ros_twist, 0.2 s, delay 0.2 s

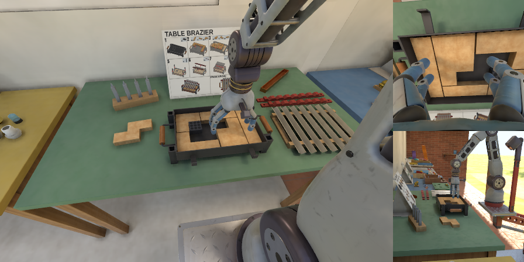R 656 12 105, -1 -1 -100, 4 100 -1, 108, tips 18 -62 146, 18 62 146, -18 62 147, -18 -62 147. Base. Camera 308 179 503, 65 -9 -76, -14 -99 0

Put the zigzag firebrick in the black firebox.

twist: {linear: {x: 0.042, y: 0.134, z: 0.033}, angular: {x: -0.02, y: -0.02, z: -0.63}}
gripper: {position: 0.110}
thumb: {thumb_x: 0.000, thumb_y: -0.006, thumb_z: -0.003}
index: {index_x: 0.000, index_y: 0.000, index_z: 0.000}
middle: {middle_x: 0.000, middle_y: 0.000, middle_z: 0.000}
ring: {ring_x: 0.000, ring_y: 0.000, ring_z: 0.000}
cmd_vel: {linear: {x: 0.000, y: 0.000}, angular: {z: 0.00}}
